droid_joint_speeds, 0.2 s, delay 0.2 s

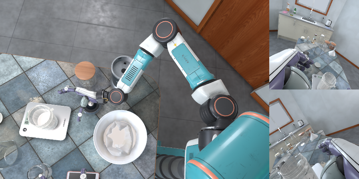R joints 86 62 -118 119 164 53 6, 569 -197 1098, 66 65 -38, 71 -71 0, 93, tips 15 -27 114, 21 120 109, 3 121 113, -13 121 109, -29 116 87. L joints 58 34 -24 127 57 -92 99, 487 60 1340, 16 -81 -57, -95 -28 12, 93, tips 15 10 122, 21 -103 119, 4 -105 123, -13 -106 119, -28 -101 98. Torso joints 535. Camera 364 7 2013, -7 -33 -94, -99 -11 11

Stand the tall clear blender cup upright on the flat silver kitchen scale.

done
